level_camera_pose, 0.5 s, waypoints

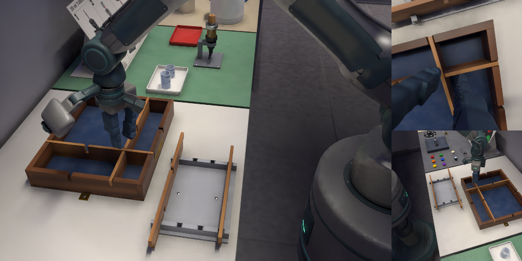R -190 633 743, -1 100 0, -64 0 -77, 26. Camera 1597, 0 63 78, 100 -1 0
R452658436499600500436500423026

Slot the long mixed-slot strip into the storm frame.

R476663422500600500400500492026
